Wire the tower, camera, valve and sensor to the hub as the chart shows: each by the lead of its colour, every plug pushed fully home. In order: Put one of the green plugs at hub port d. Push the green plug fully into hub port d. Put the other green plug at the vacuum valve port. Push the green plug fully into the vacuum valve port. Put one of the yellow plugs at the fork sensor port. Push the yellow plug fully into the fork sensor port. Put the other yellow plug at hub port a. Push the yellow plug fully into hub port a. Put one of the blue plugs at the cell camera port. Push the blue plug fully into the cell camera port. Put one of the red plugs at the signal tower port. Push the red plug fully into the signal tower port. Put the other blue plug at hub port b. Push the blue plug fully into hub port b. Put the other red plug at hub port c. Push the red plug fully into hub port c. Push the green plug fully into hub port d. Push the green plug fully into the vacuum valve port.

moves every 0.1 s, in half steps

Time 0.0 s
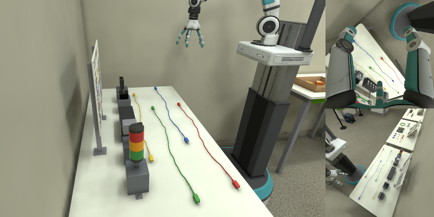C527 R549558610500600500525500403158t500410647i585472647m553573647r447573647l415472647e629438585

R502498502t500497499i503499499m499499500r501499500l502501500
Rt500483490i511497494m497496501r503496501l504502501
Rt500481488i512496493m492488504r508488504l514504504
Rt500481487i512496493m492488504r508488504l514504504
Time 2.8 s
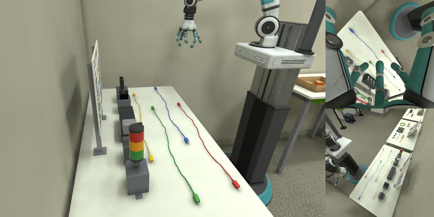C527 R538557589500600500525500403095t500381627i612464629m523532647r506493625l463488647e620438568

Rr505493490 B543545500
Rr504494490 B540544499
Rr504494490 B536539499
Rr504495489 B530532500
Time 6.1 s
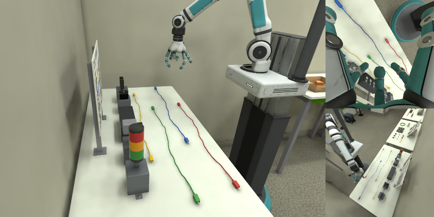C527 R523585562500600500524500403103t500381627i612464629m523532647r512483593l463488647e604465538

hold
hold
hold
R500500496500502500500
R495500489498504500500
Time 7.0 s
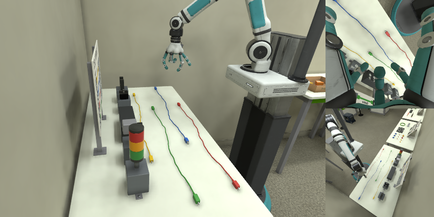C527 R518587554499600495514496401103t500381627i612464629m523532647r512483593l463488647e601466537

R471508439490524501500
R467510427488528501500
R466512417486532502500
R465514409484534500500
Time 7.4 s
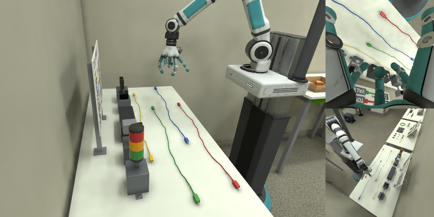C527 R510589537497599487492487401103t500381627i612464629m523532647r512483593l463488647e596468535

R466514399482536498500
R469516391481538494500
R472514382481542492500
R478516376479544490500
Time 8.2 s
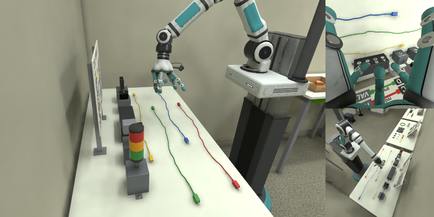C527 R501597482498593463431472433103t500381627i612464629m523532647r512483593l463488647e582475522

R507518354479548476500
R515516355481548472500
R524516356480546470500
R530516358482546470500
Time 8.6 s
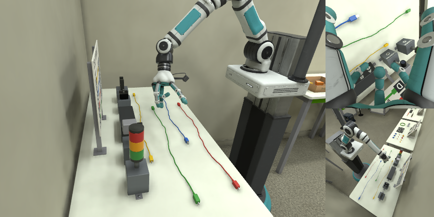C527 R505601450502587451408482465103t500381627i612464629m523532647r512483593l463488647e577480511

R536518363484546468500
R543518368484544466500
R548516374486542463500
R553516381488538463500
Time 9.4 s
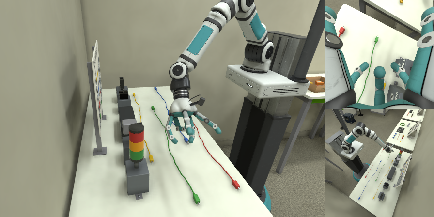C527 R526609399512576436408532521103t500381627i612464629m523532647r512483593l463488647e577491488

R554512425497528470500
R551512436497524472500
R546510444497520476500
R541508453498516480500
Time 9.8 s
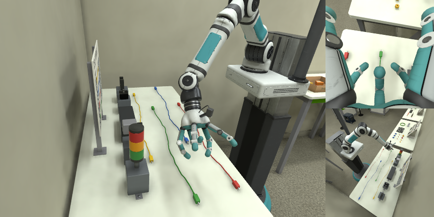C527 R537612385515573433420549535103t500381627i612464629m523532647r512483593l463488647e579496480

R536506464498514482500
R529504472498512486500
R520502482499508490500
R513502490499504494500
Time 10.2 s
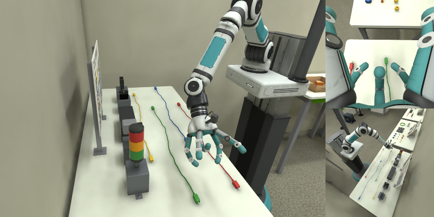C527 R542613379517571432428557541103t500381627i612464629m523532647r512483593l463488647e581498477

hold
hold
R502496502
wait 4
R500496504
hold
hold
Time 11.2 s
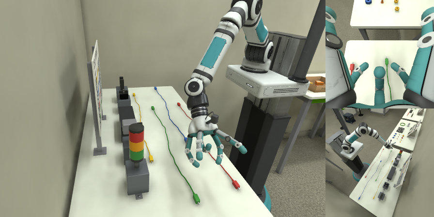C527 R542613379517571431429557541103t500381627i612464629m523532647r512483593l463488647e581498476

R498510498
R495524494
R491534491
R489538489
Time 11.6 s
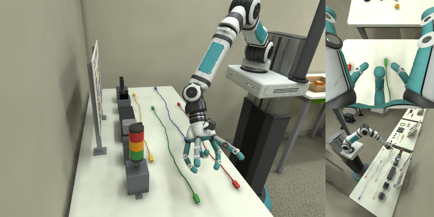C527 R540619377517571432429557541103t500381627i612464629m523532647r512483593l463488647e579502474

R486542487
R486544485
R486546485
R486546485
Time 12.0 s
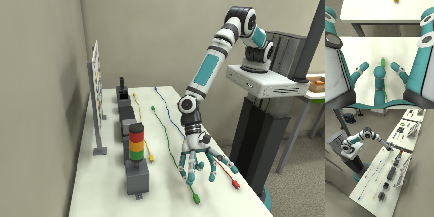C527 R537629373518571432429557541103t500381627i612464629m523532647r512483593l463488647e576512470

R486544485
R488540487
R491534489
R493526491
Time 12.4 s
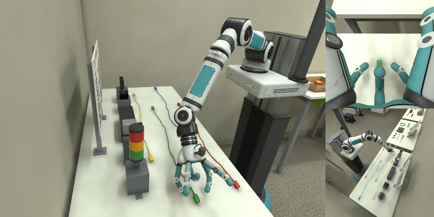C527 R534638370518571432429557541103t500381627i612464629m523532647r512483593l463488647e573521467

R496514496
hold
hold
hold
Rm496494500l507503500
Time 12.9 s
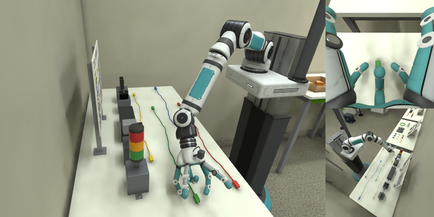C527 R534639369517571431429557541103t500381627i612464629m523532647r512483593l463488647e573524467

Rm496494501l506502501
Rm496494501l507502501
Rm496493500l508502500
Rm496494499l507502499
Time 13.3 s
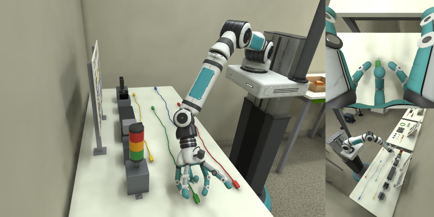C527 R534639369517571431429557541097t500381627i612464629m518524648r512483593l472490648e573524467

Rm497496499
hold
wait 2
R502504504
R503512508
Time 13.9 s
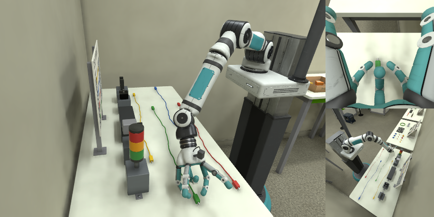C527 R534640369517571431429557541095t500381627i612464629m516522647r512483593l475492647e573524467

R503518510
R503520512
R503518512
R503514510500498500500
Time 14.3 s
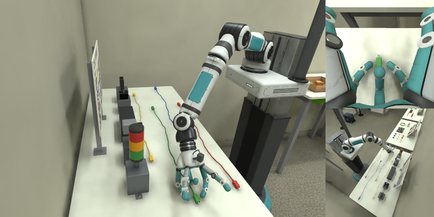C527 R535644371517571432429557541095t500381627i612464629m516522647r512483593l475492647e572526467

hold
R502500504
hold
hold
Rm496496501l505503501
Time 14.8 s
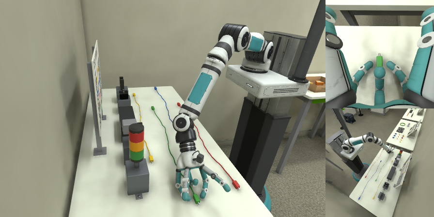C527 R535645372518571432429557540094t500381627i612464629m516521647r512483593l476491647e572527467

hold
Rl505504500
Rl505504500
Rm498499500l505504500
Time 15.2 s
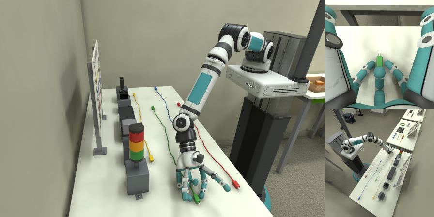C527 R535645372518571432429557540091t500381627i612464629m513517648r512483593l482495648e572527467

Rm497498500l505504500
Rl505503500
Rm497498500l505502500
Rm498498500l506501499
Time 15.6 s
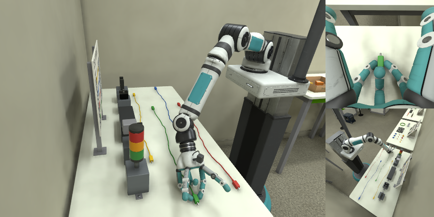C527 R535645372518571432429557540089t500381627i612464629m511515648r512483593l487497648e572527467

Rm498498500l508500498
Rl508501497
Rm497499499l506502498
Rl503503498
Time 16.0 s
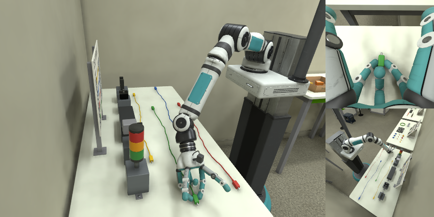C527 R535645372518571432429557540089t500381627i612464629m512514649r512483593l490495648e572527467

R500494502m496498499
R500476504
R501458506498502502500m497497498
R501444510502506504500
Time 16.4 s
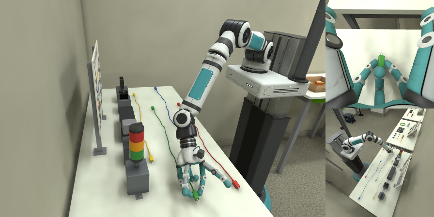C527 R534640372516571431429557541089t500381627i612464629m511515649r512483593l490496648e572523468

R500444516508508503500
R497450527514514502500
R494462539520520502500
R492472553521522504500
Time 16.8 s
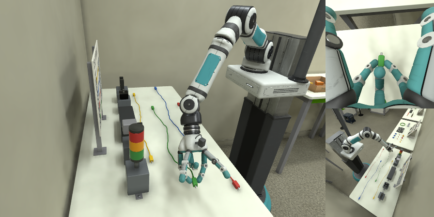C527 R533631379507579439433550556089t500381627i612464629m511515649r512483593l490496648e576511471

R489478564521522504500
R486482570518524502500
R486484572516524502500
R486488572514522502500
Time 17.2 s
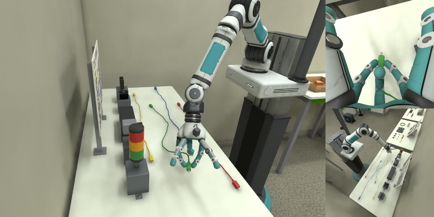C527 R530628394496586449444541572089t500381627i612464629m511515649r512483593l490496648e579500476

R486490572512522503500
R488492572513522505500
R488492572511522505500
R486492572509522505500
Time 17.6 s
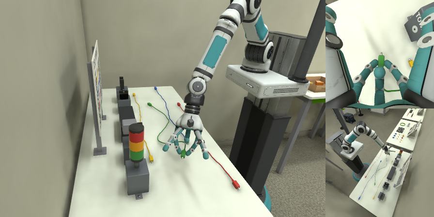C527 R526626409486589457456533583089t500381627i612464629m511515649r512483593l490496648e581493481

R486494572509522505500
R486494572509524505500
R486496574507524505500
R486498574505524507500
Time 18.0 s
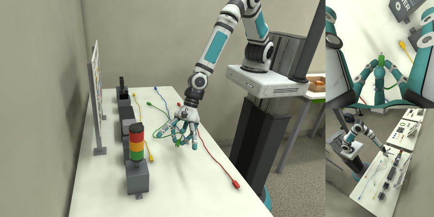C527 R522626424476590465470527591089t500381627i612464629m511515649r512483593l490496648e583488487

R486500574505524507500
R484500574503526508500
R482502575501526508500
R478504575499526508500
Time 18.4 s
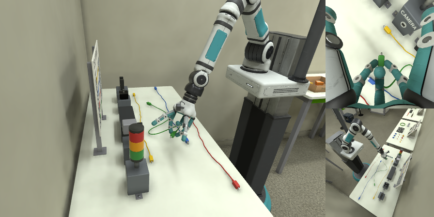C527 R518625439465589471486525596089t500381627i612464629m511515649r512483593l490496648e583484492

R475504575497526508500
R472504574495524509500
R470506572493524509500
R468506568491526509500
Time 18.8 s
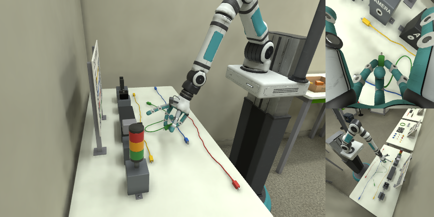C527 R511626454454585475502529596089t500381627i612464629m511515649r512483593l490496648e581483496

R463504567491526509500
R463504565491524507500
R463504563489524507500
R463506563487522508500
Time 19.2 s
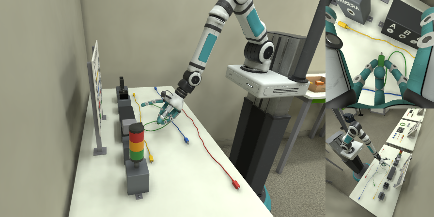C527 R502627467446581477518537591089t500381627i612464629m511515649r512483593l490496648e576485501

R463506563487522508500
R463506561487522506500
R463506559485522506500
R465508560485522508500
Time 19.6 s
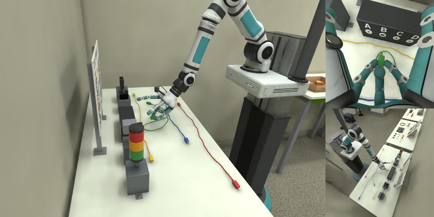C527 R494629480439576478530548582089t500381627i612464629m511515649r512483593l490496648e571487507

R465510560485520508500
R464512556487518506500
R464516553490514503500
R465516544494512503500
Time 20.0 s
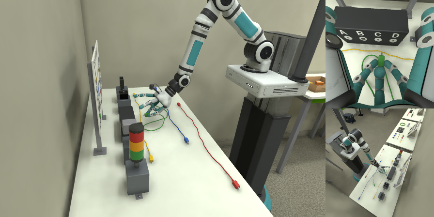C527 R485633491434572479538556574089t500381627i612464629m511515649r512483593l490496648e564492513

R468516540498510502500
R472514533500508502500
R475512529500506502500
R488506518
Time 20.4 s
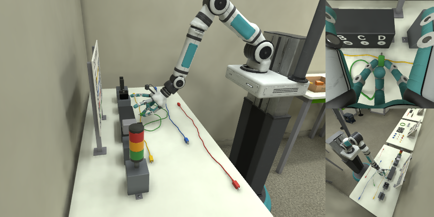C527 R479636498432571483541557571089t500381627i612464629m511515649r512483593l490496648e560496516

R497500506500502502500
hold
hold
hold
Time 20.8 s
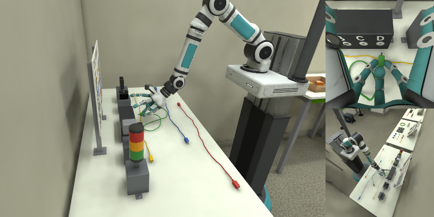C527 R479636498431571483541557571089t500381627i612464629m511515649r512483593l490496648e560497516

hold
hold
hold
hold
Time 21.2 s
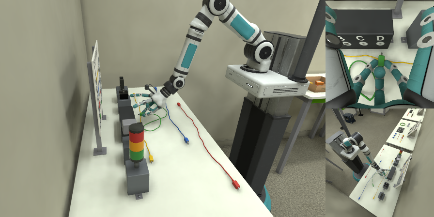C527 R479636498431571483541557571089t500381627i612464629m511515649r512483593l490496648e560497516

R498498500498498500500
R492500499498496502500
R488500499500496504500
R488500497500496504500
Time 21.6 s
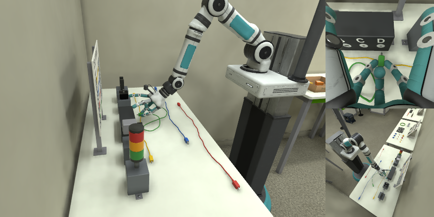C527 R477636497431569481539558572089t500381627i612464629m511515649r512483593l490496648e559498516

R487500495498494504500
R488500497498494504500
R488500499498496504500
R492500499498496502500
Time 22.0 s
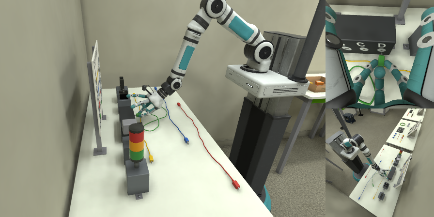C527 R474637496429567478534559573089t500381627i612464629m511515649r512483593l490496648e557500517

R496500498
hold
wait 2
R500498502
R496498502
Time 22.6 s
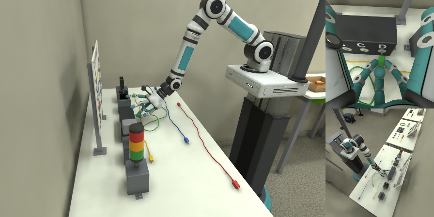C527 R474637496430567477534560573089t500381627i612464629m511515649r512483593l490496648e557500517

R496498500
R496498500
R496498500
R496498500
